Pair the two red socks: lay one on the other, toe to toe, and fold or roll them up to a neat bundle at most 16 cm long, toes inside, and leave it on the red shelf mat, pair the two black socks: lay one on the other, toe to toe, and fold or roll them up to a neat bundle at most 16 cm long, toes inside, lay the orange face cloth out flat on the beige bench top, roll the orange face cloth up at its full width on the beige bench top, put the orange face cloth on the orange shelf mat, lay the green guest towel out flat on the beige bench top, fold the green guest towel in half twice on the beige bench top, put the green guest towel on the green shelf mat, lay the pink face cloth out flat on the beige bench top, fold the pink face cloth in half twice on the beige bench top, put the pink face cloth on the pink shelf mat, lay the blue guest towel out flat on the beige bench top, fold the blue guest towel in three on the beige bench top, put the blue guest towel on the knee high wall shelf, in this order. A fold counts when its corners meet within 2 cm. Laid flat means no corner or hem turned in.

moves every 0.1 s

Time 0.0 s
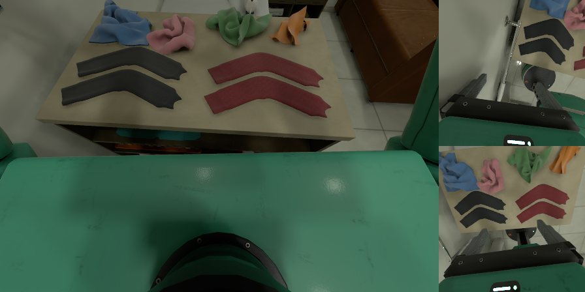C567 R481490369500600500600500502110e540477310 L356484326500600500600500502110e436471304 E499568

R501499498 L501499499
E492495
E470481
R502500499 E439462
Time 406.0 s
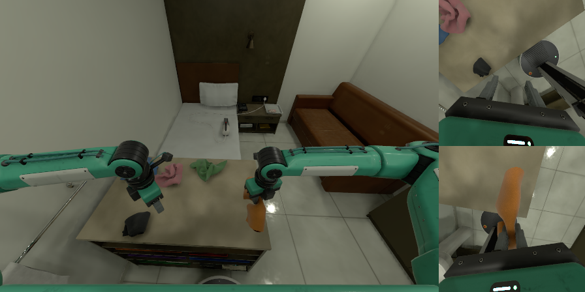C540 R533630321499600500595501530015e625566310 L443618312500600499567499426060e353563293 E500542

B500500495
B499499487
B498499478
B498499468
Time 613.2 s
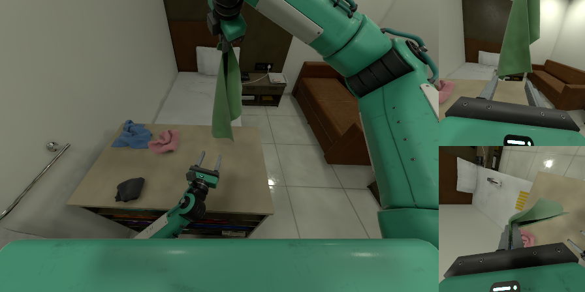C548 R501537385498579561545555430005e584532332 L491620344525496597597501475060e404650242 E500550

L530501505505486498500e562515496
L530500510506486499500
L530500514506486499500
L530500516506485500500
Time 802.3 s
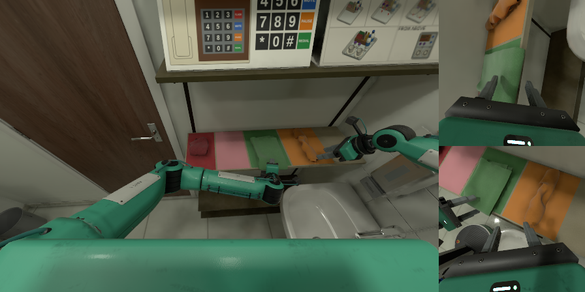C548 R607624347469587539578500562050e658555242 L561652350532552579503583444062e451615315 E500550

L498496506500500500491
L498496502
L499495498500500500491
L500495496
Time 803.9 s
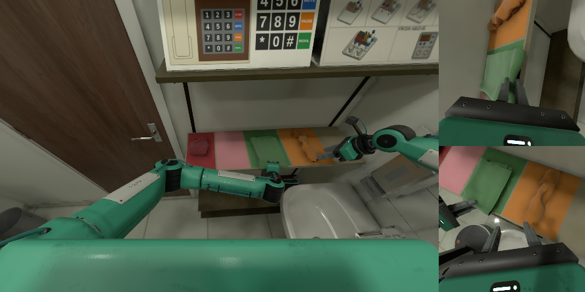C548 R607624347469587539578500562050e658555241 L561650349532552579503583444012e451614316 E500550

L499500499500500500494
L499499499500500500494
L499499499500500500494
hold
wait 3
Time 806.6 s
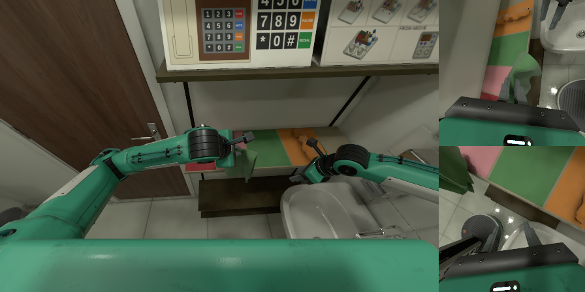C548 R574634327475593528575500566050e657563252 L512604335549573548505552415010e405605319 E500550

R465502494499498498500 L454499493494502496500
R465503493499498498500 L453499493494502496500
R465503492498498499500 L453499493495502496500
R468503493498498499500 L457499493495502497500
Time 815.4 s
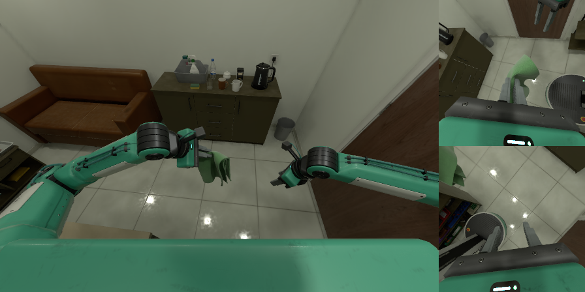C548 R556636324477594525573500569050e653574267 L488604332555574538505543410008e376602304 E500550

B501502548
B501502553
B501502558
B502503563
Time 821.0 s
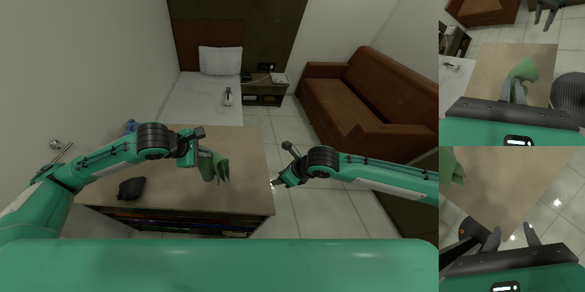C548 R556636324477594525573500569050e652574269 L488603332555574538505543410008e374602302 E500550

R500499499
hold
hold
hold
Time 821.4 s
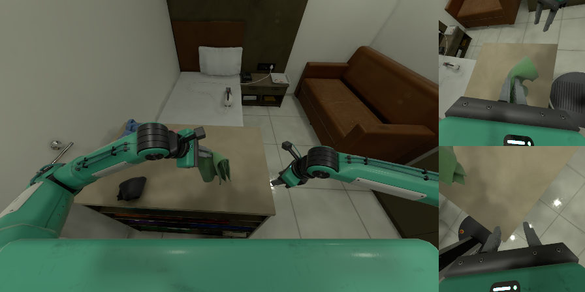C548 R556636324477594525573500569050e652574269 L488604332555574538505543410008e374602302 E500550

hold
hold
hold
hold
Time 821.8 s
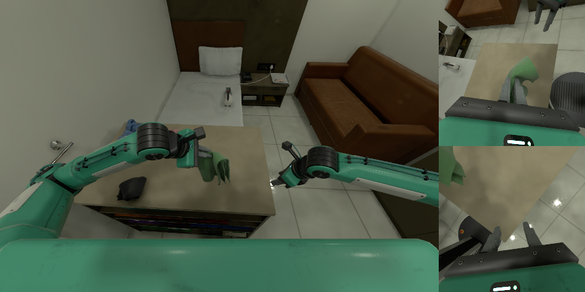C548 R556636324477594525573500569050e652574269 L488604332555574538505543410008e374602302 E500550

hold
hold
hold
hold
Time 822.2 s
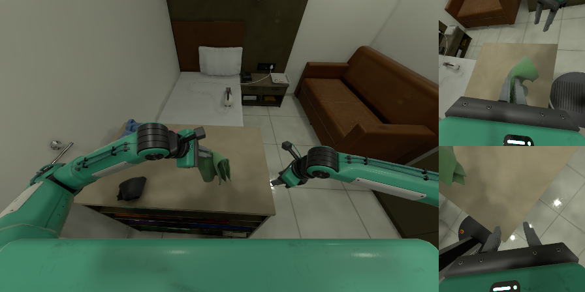C548 R556636324477594525573500569050e652574269 L488604332555574538505543410008e374602302 E500550

hold
hold
hold
hold
hold
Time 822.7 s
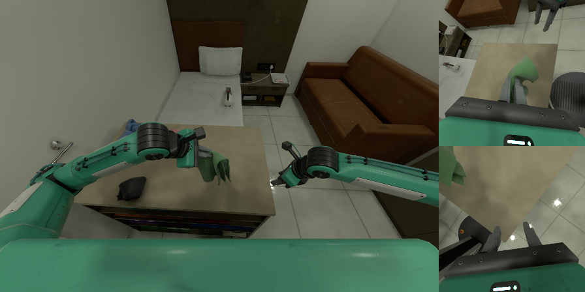C548 R556636324477594525573500569050e652574269 L488604332555574538505543410008e374602302 E500550

hold
hold
hold
hold
R491497504505500505503 L500493506
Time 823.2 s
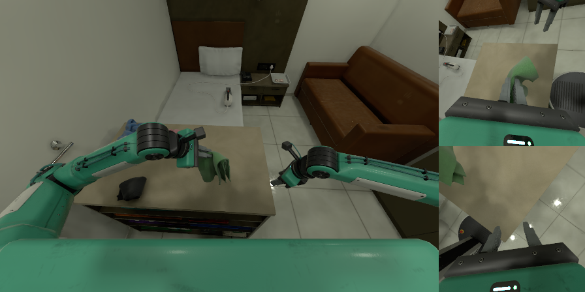C548 R556636324477594525573500569050e652574269 L488604332555574538505543410008e374602302 E500550

R482494508511500510496 L501486512
R480493509513500512500 L502483514
R480493509513500512496 L502484515
R479493509513500512500 L502484515
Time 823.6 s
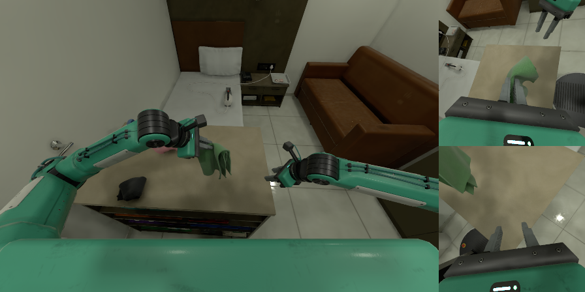C548 R549634328462584540573500569044e652576267 L489598338555574538505543410008e376598307 E500550

R479493509513499512500 L501484514
R480493510513499513500 L501483514
R480493510513500513496 L501483514
R480493509513500512500 L501484514
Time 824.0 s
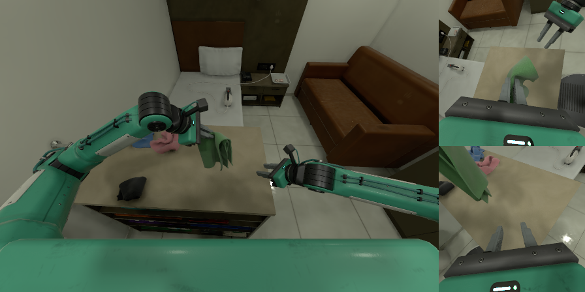C548 R541632332450569552572500569040e652580265 L490592344555574538505543410008e379594311 E500550

R479493509513500512500 L502484515
R479493509512500512500 L502484514
R479493509512500512496 L501484514
R480493509513500512500 L501483514
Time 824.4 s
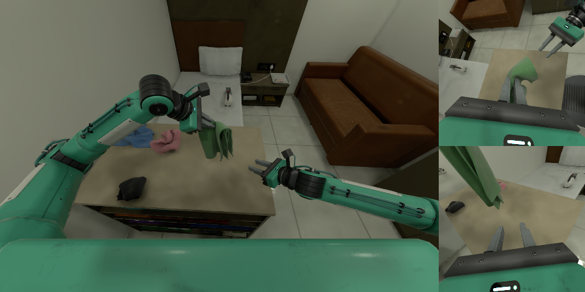C548 R531629337438545564572500569036e648591263 L491584352555574538505542410008e382590315 E500550

R480493509513500513500 L501483514
R479493509513500513500 L501483514
R479493510513500512496 L501483514
R480493510513500512500 L501484515
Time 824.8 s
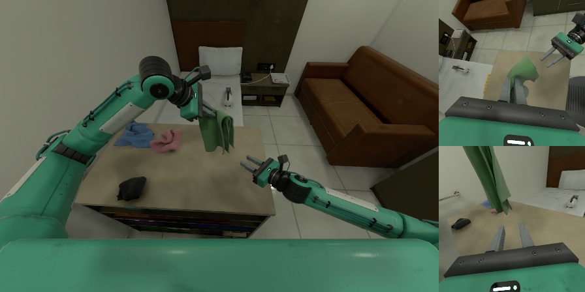C548 R523626341432523570572501570032e640609257 L492578357555574538505542410008e385586319 E500550

R480493509513500512500 L501484515
R480493509513500512500 L501483514
R482494508512500511500 L501484512
R489497504508500507500 L501490507
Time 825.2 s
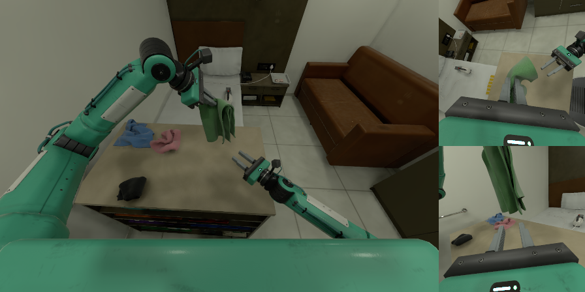C548 R514623346430495571571500570032e622631246 L493571365555574538505542410008e388581322 E500550

R496498500503500503503
hold
R500499499500500500495
hold
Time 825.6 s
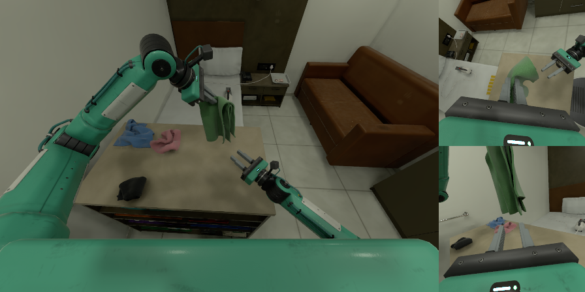C548 R513623347430491571571500570032e619635243 L493570366555574538505543410008e389581323 E500550

L499499499
hold
hold
hold
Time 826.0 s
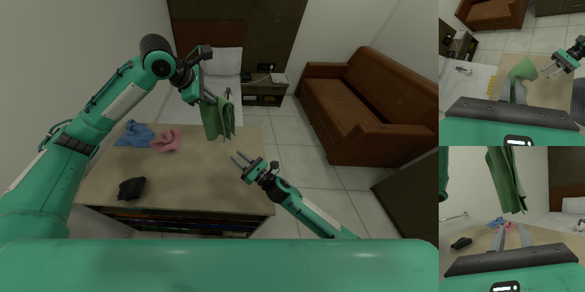C548 R513623347430491571571500570030e619635244 L493570366555574538505543410008e389581323 E500550

hold
hold
L501499499
R500499498
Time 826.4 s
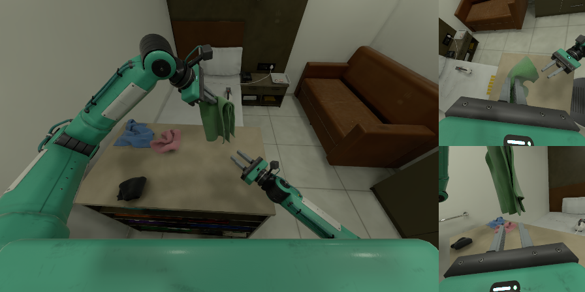C548 R513623347430491571571500570030e619635244 L493570366555574538505543410008e389581323 E500550

hold
hold
hold
hold
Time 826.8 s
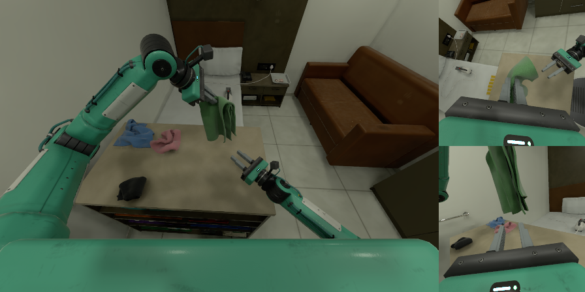C548 R513623347430491571571500570030e619635243 L493570366555574538505543410008e389581323 E500550

hold
hold
hold
hold
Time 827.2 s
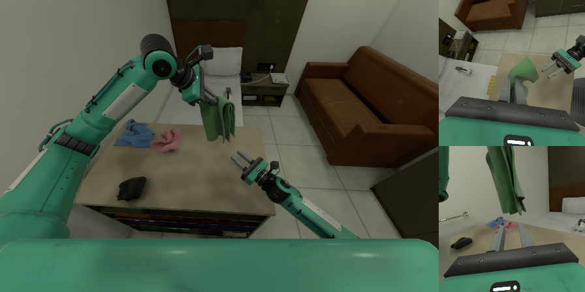C548 R513623347430491571571500570030e619635243 L493570366555574538505543410008e389581323 E500550

hold
hold
hold
hold
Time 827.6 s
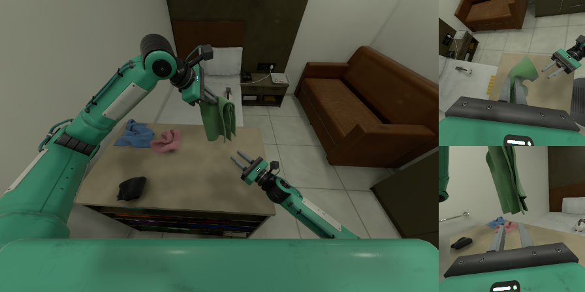C548 R513623347430491571571500570030e619635243 L493570366555574538505543410008e389581323 E500550

hold
hold
hold
hold
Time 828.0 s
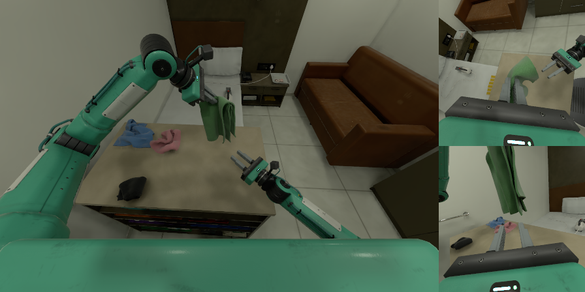C548 R513623347430491571571500570030e619635243 L493570366555574538505543410008e389581323 E500550

hold
hold
hold
hold
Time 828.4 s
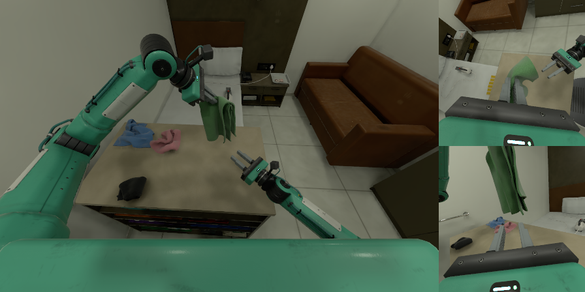C548 R513623347430491571571500570030e619635243 L493570366555574538505543410008e389581323 E500550

hold
hold
hold
hold
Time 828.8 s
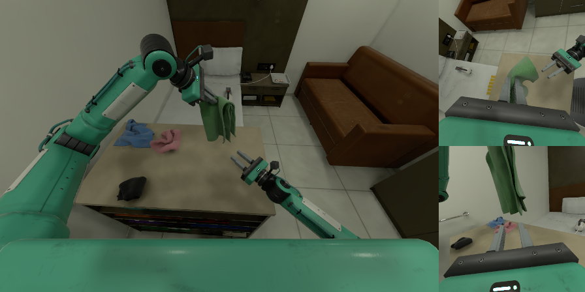C548 R513623347430491571571500570030e619635243 L493570366555574538505543410008e389581323 E500550

hold
hold
hold
hold
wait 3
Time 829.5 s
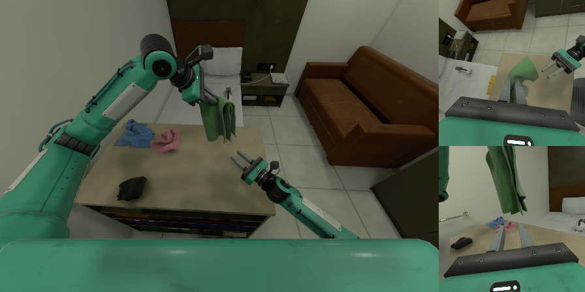C548 R513623347430491571571500570030e619635243 L493570366555574538505543410008e389581323 E500550

hold
hold
hold
hold
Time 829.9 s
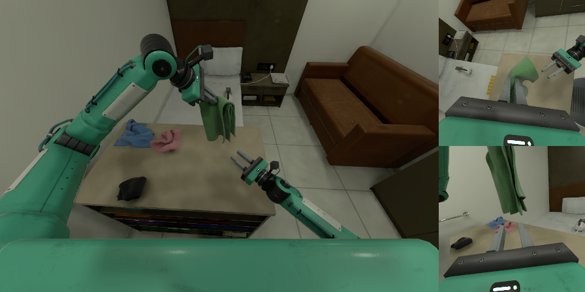C548 R513623347430491571571500570030e619635243 L493570366555574538505543410008e389581323 E500550

hold
hold
hold
hold
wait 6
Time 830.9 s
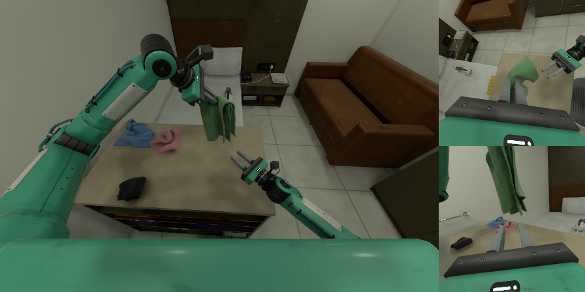C548 R513623347430491571571500570030e619635243 L493570366555574538505543410008e389581323 E500550

R502494519504502503492
R502490536506504506500
R496491533504503505500 L499499499
R490494520502501502500
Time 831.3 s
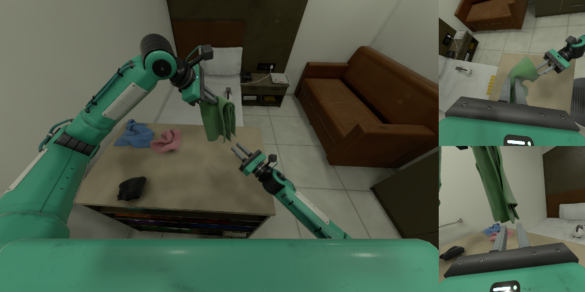C548 R513621358433483572573500568022e610640247 L493570366555574538505543410008e389581323 E500550

R488495513
R488496512
R488496513
R488496512
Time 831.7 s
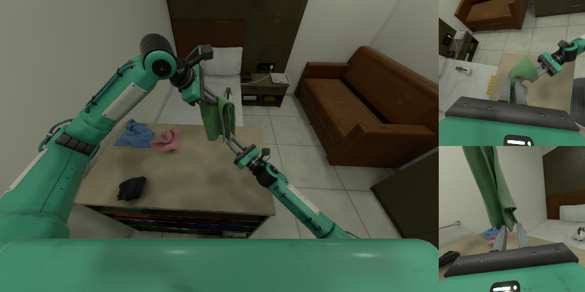C548 R508619364433482573574500568022e606641255 L493570366555574538505543410008e389581323 E500550

R492497507
hold
hold
hold
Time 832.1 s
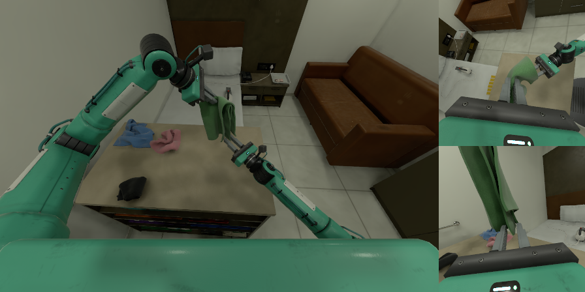C548 R506618366433482573574500568022e605641258 L493570366555574538505543410008e389581323 E500550

hold
hold
hold
hold
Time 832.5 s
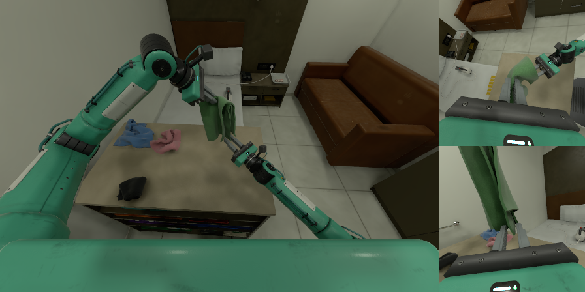C548 R506619366433483573574500568022e605641258 L493570366555574538505543410008e389581323 E500550

hold
hold
hold
hold
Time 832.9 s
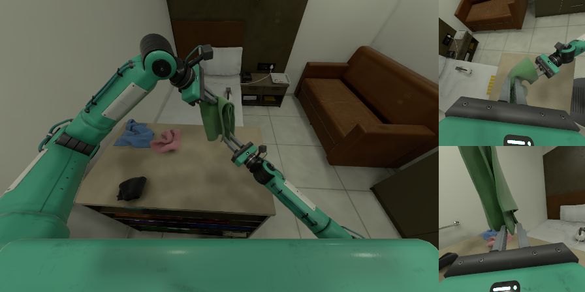C548 R506618366433483573574500568022e605641258 L493570366555574538505543410008e389581323 E500550

hold
hold
hold
hold
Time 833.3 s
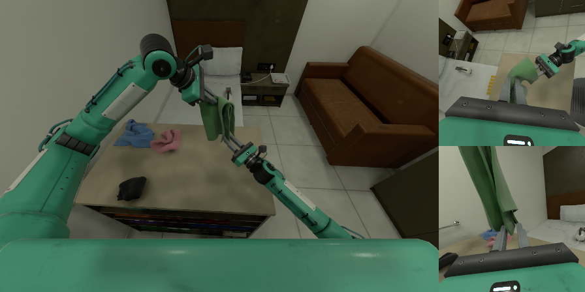C548 R506618366433483573574500568022e605641258 L493570366555574538505543410008e389581323 E500550

hold
hold
hold
hold
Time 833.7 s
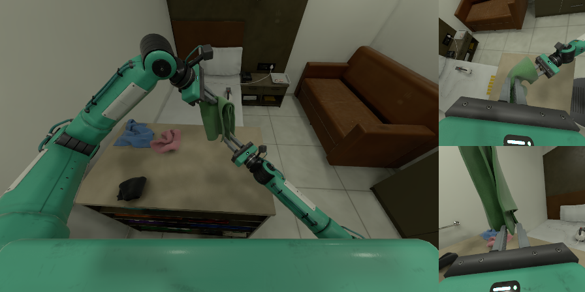C548 R506618366433483573574500568022e605641258 L493570366555574538505543410008e389581323 E500550

hold
hold
R501499499500500500490
R502499499500500500490
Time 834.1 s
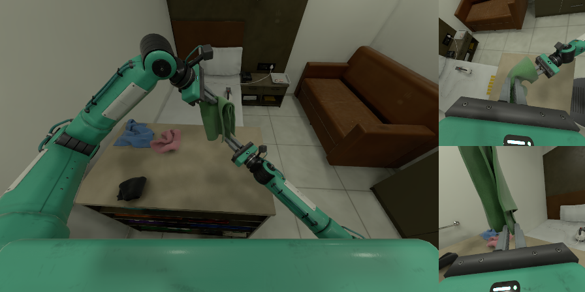C548 R506618366433483573574500568012e605641258 L493570366555574538505543410008e389581323 E500550

R502499498500500500488
hold
hold
R501499499
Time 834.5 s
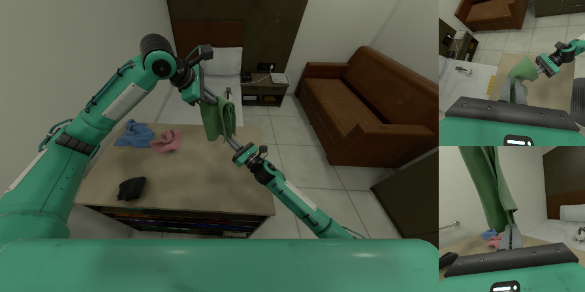C548 R507618366433483573574500568003e605641257 L493570366555574538505543410008e389581323 E500550

hold
hold
hold
hold
hold
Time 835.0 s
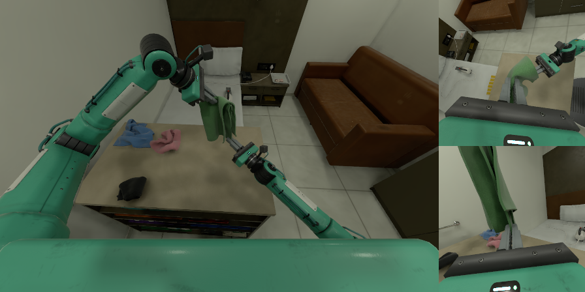C548 R507618366433483573574500568003e605641257 L493570366555574538505543410008e389581323 E500550

hold
hold
R505488498497505498500e515489511 L497507498499501500500
R512478498494510496500e529477522 L494515498498503500500
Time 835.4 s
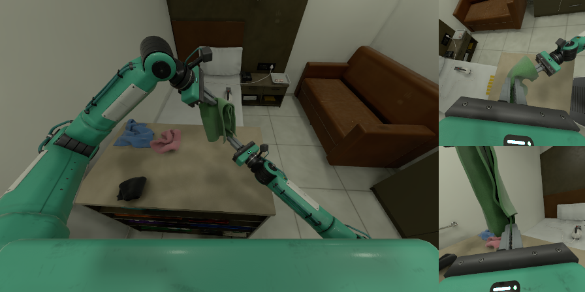C548 R508615365437486576577501564003e607639259 L492572365556575536504542409008e388581322 E500550

R515473497493512495500e532472527 L492518498497504500500
R515474496493512495500e524474525 L492518498497504500500
R515474496493513495500e516478524 L493518497497504499500
R515474497493513495500 L493518497497504500500
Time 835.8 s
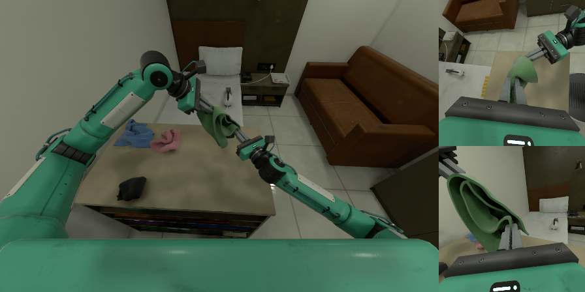C548 R515604364452499587587501548003e619628269 L489581365558576530498538407008e385586318 E500550

R514474497492512495500 L492519497497504500500
R513476497493511496500 L493518498497504500540
R508485497496508498500 L495511498498502500540
R503494498 L498503498499501500540
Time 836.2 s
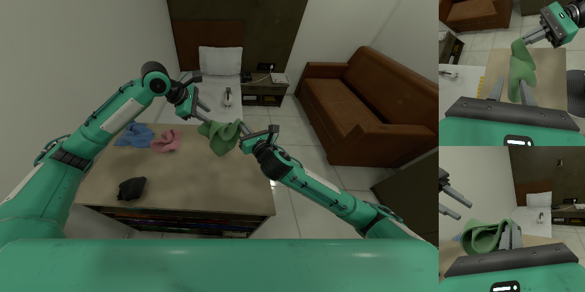C548 R520597363464509593593500537003e619624276 L487587364559577524494534406046e382590315 E500550

R501498499 L500499498500500500534
hold
hold
R499496500499500499500 L498499499
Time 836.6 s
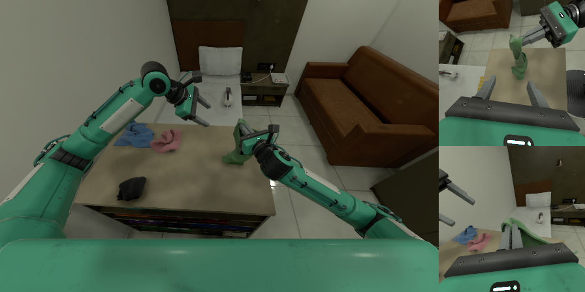C548 R520597364464509593593500536003e619624277 L487587364559577524494534406070e382590315 E500550

R499481502494501498500 L490500496501501498500
R498465504488501496500 L481501492502502496500
R496457504485502494500e489465557 L476502490503502494500
R495456504485502494500e483462558 L475502490503502494500
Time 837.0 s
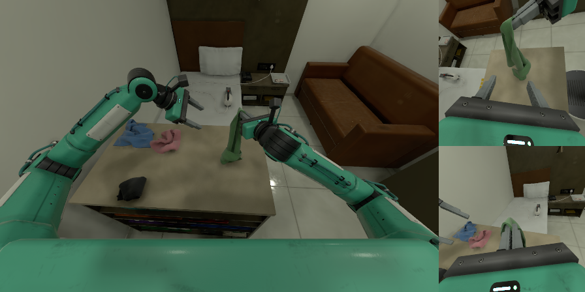C548 R519582366467527591594500534003e616615293 L479588362565572525494538408070e375592308 E500550

R496455504485502494500e478461554 L476502489502502494500
R497455505485502495500e475459550 L477502490502503495500
R498455504485502495500 L477502490503503495500
R498458504486501495500 L479503490502501494500
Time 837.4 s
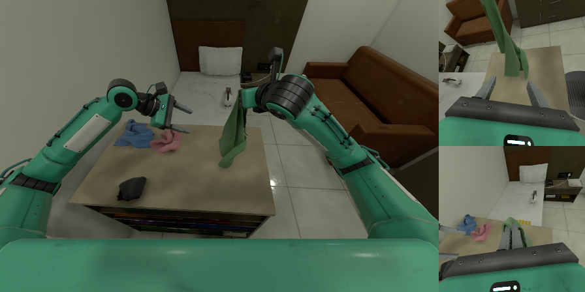C548 R518563368472549583595500532003e606597314 L469589358571566526494542409070e364595296 E500550

R496466503489500496500 L487507490501496491500
R494476503493500497500 L496513492499492489503
R493480503495500498500 L500515492498490489500
R494481504495500498500e492473513 L501515492499489488494
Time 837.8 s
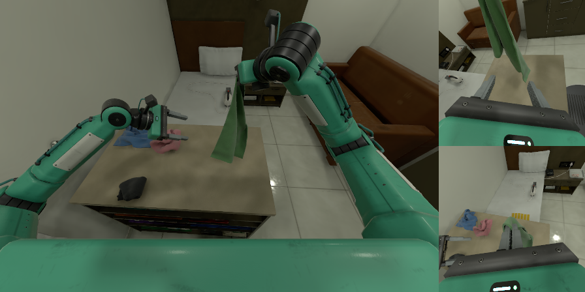C548 R515553370474559576595500532003e598585324 L466594355577554534512540409071e358600284 E500550

R493481504495499498500e499466511 L501515491499489488500
R494481503495499498500e501464509 L501514490499489488500
R494481502495499498500e500465507 L500514491499489488500
R494480503495499498500e499465506 L500514491498489488500
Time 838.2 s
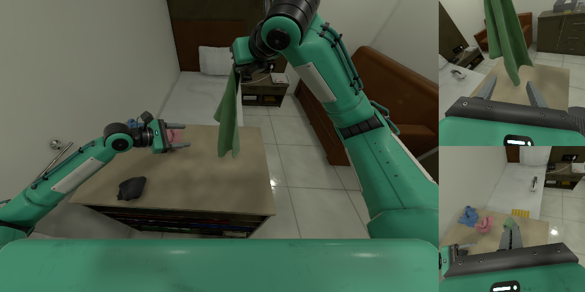C548 R512545372475566571594499534003e597569329 L466601351579541546534534412067e355606270 E500550

R494481503494499499500e499465504 L501514491498489488500
R494482503494500499500e498465503 L501515491499489488497
R493481503495500498500 L501514491499489488500
R493481502495499498500e497467501 L500515491498489488497
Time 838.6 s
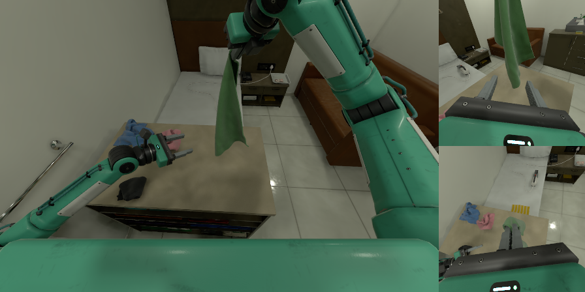C548 R509538374477572566594500534003e595555331 L466607348577529556551525418064e357614257 E500550

R493481503495499498500e499463499 L500514492498488488500
R495480503495499498500e497466498 L501515492499488488500
R494482502495499498500e491474500 L501515491499489488500
R494481503495499499500e489476500 L501514491499489488500
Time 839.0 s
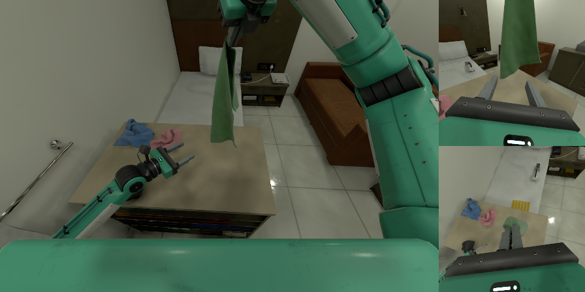C548 R506530376478577559593499536003e593540330 L466613345571517568567512427063e367628241 E500550

R493481503495499499500e488477500 L500514492499489488500
R494482502495499498500e488477499 L500514492498489489503
R497489501497500499500e493484499 L500508494499493494500
L501502497500498498495
